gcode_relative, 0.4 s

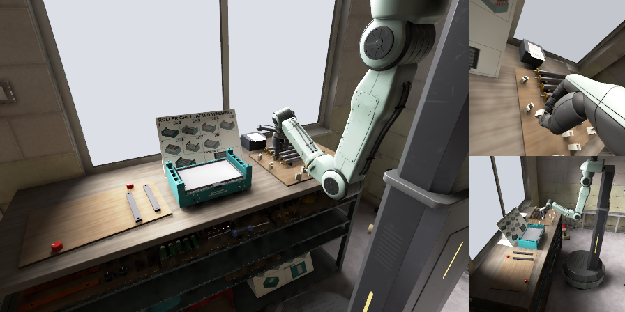R 564 -25 105, 0 0 -100, 80 -60 0, 0, tips 21 43 148, 22 68 150, 8 53 80, -13 50 71. Base. Camera -350 574 633, 83 -34 -44, -38 -92 -1

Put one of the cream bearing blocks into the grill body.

G91 G1 X5.6 Y38.1 Z28.2 A0.1 B0.1 C14.9 S0.0
M100 (thumb) -0.6 -0.5 0.8
M100 (index) -0.2 1.1 0.3
M100 (ring) 0.1 -0.4 1.5
